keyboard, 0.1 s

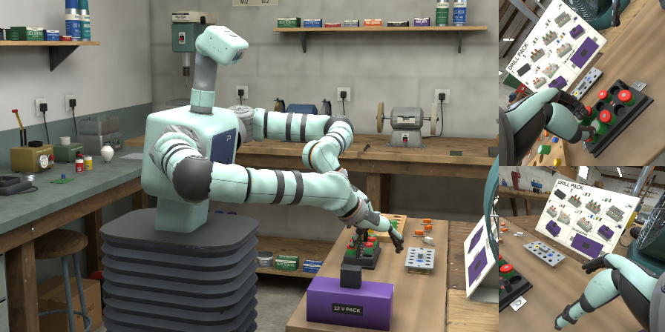R 282 444 1405, 7 86 50, 99 0 -14, 81, tips 13 -10 103, 18 89 104, 3 90 105. L 275 460 1632, 3 100 3, -95 2 31, 22, tips 13 -22 105, 18 -56 105, 4 -57 105. Base. Camera 542, 0 18 98, 100 0 0

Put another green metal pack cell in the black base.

L> d3 r3 w6
